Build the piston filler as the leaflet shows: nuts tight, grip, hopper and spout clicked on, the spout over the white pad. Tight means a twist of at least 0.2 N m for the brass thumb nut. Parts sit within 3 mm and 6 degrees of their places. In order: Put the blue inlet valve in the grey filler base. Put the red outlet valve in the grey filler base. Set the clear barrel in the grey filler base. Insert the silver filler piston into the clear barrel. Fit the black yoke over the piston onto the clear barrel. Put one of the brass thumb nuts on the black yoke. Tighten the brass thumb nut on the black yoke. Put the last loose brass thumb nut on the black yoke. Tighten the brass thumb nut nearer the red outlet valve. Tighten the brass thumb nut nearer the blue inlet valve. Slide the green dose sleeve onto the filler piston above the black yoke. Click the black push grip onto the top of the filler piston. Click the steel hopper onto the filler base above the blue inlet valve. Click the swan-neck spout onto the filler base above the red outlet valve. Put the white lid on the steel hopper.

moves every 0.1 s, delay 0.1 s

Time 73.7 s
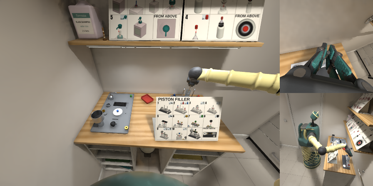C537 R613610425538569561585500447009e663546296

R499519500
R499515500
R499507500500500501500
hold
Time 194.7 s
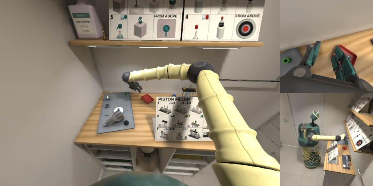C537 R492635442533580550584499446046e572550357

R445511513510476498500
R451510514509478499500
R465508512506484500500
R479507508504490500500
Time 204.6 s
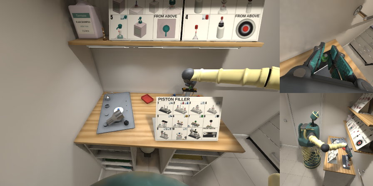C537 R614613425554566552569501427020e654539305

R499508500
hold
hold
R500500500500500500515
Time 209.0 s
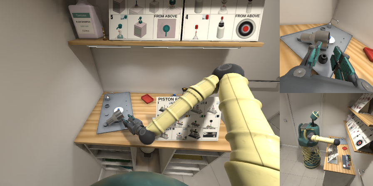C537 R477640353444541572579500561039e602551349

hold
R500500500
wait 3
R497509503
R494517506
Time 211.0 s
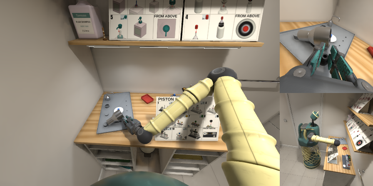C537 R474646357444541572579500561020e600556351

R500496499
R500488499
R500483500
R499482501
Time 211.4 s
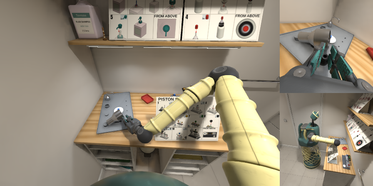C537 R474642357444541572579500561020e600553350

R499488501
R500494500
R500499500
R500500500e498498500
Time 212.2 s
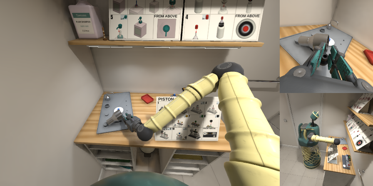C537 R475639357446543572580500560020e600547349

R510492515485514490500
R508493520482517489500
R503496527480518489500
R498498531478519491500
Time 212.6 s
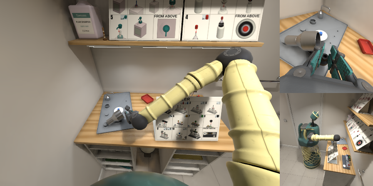C537 R478636366470567568592500540020e593530346

R493499534477520492500e474484501
R488501539475521494500e484516511
R484504542473522496500e482530517
R481507545471523498500e474531518
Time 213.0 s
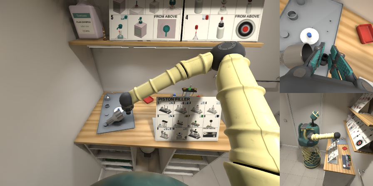C537 R474637383496590543600500509020e583532349

R477507546472523500500e469533518
R474508546472522503500e469543519
R476510547473522506500
R478514547475522508500
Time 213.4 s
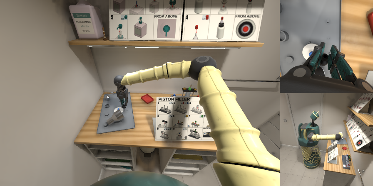C537 R464641403501600501597500475020e570550357

R477517546477521509500
R480517537483517508500
R487515523490511506500
R493510512496506503500
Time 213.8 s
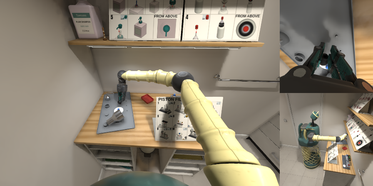C537 R455648418486596475588500452020e557569360

R497505505499503501500
R498502503499502501500
hold
hold
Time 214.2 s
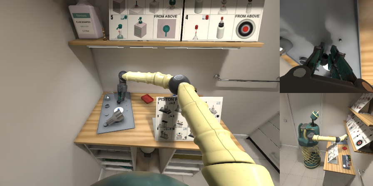C537 R454649420484595473586501450020e555571361

hold
hold
hold
Re495489500
Re493482499
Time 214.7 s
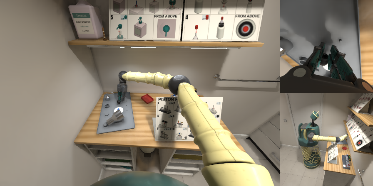C537 R454649420484595473586500450020e554570361

Re493483499
hold
hold
hold
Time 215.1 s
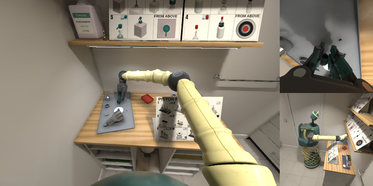C537 R454649420484595473586501450020e553565360

hold
R500503499
R500507499
R500508499499500500500
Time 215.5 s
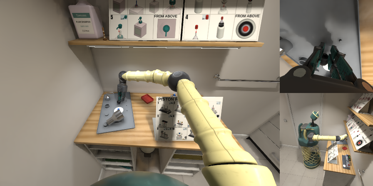C537 R454650420484595473586500450020e553566361

R499506499499500500536
hold
hold
hold
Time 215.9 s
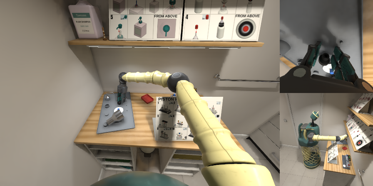C537 R454652420484595473586500450057e552567361

R500499500501500499500
R499494498507500496500
R498488496513500493500
R497485494519500489500
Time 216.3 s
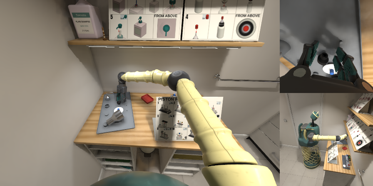C537 R454650419489598482586500450056e552560360

R496487494523500486500
R496489494525500485500
R497490493525500485500
R497491493526500485500
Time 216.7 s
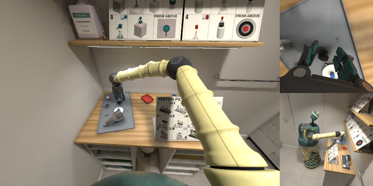C537 R453646417507599513586500449056e547544356

R496493493526500485500
R496495493525500485500
R496496493523500485500e451481480
R497496495518500488500e470498491
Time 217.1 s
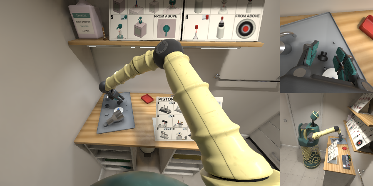C537 R451643414529581551586500450056e523525345

R497498496512500492500e487508500
R499499498508500496500e496509503
R499500498504500498500e500509504
hold
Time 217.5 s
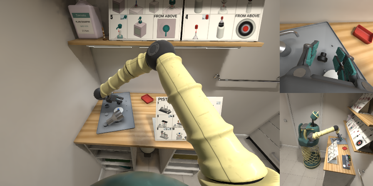C537 R450642412535571561587500450056e520528346

hold
hold
R499510501501501500500
R497520501501502500500e498523509
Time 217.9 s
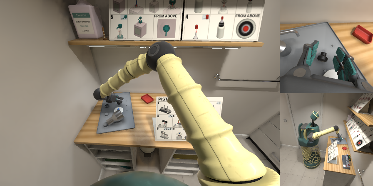C537 R450643413536571561586500449056e520530346

R497521501500502499500e502527511
R499516501e504521509
R500508500500500500500e504511505
hold
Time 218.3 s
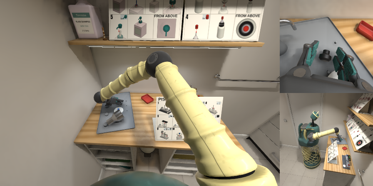C537 R449651413537571560585500448056e521539350

hold
R500499500500500500489
hold
hold
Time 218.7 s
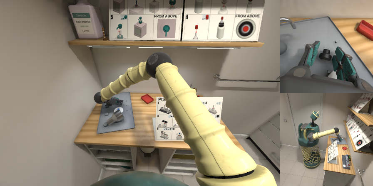C537 R449650413537571560585500448045e521539350

hold
R500500500500500500482
hold
hold
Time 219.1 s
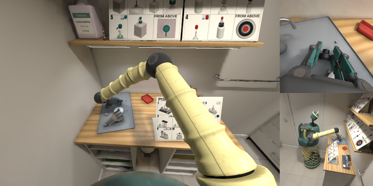C537 R449650413537571560585500448036e521539350

hold
R500499500
R499492500
R499484500
R500481500
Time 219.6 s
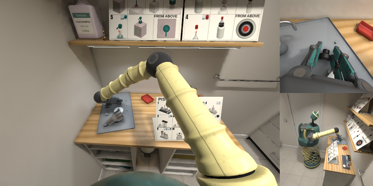C537 R449647413537571560585500448036e522537349

R500484499
R500491500
R500497500
hold
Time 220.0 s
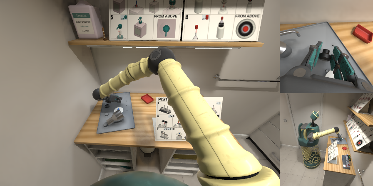C537 R449643413537571560585500448036e523534349

hold
R509496500498501501500
R519492501496503503500
R530490502493505505500
R539490502491507507500
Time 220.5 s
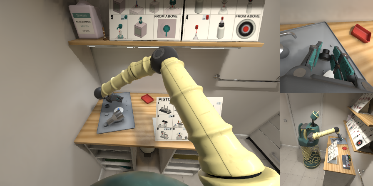C537 R455641413537574556584500445036e532532350

R548488504489508508500
R556486504487509509500
R560485503486510511500
R563485503486511513500
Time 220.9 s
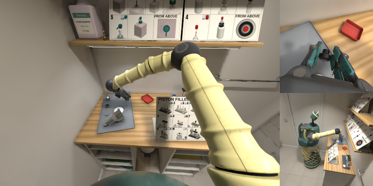C537 R476635415532586539577500436036e560529351

R563486503486512513500
R564486504486512513500
R564486504487511514500
R564485504488511515500
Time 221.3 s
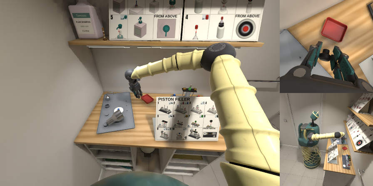C537 R503629416518597516565500424036e592531347

R565486503488511515500
R564485503489511515500
R565485503490512515500e562521474
R564484503491511516500
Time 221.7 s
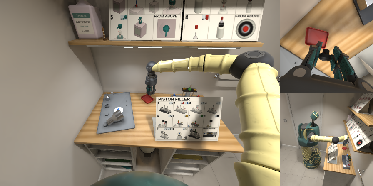C537 R530623417497600499551501414036e620538336

R563484503491511516500
R562482503492511516500
R562481504493510515500
R563479505494510515500
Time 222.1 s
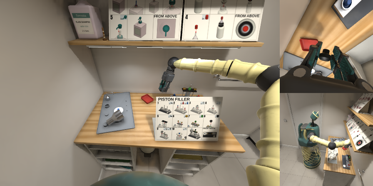C537 R558616419472595489536500407036e641546323

R561479506495510515500
R560480505496510514500e528519476
R560480505497510514500e524517479
R560481504497509514500e520514480
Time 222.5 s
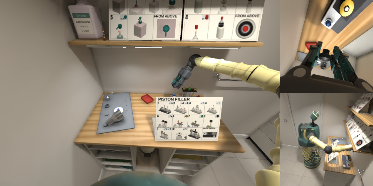C537 R585607421450586489522500402036e653553312

R556484503498508512500
R550490503498508510500
R541496503499507509500
R532501503499505507500
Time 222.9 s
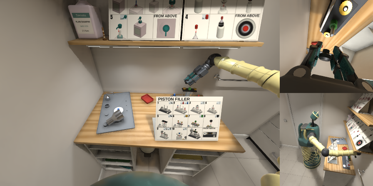C537 R608601423434575494509500400036e659558306

R521506502500503504500
R510508502500502502500
R504505500
R501503500
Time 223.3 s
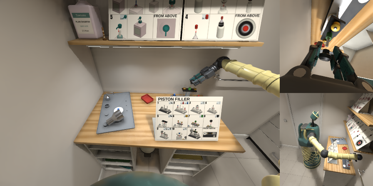C537 R617603424430571496505500400036e660561305

R500501500
hold
hold
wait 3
R498499499
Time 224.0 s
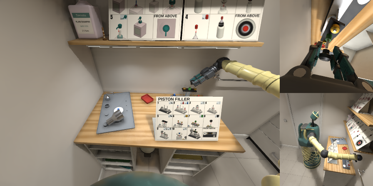C537 R617604424430571496505500400036e660561306

hold
hold
hold
R500502501
R500504501
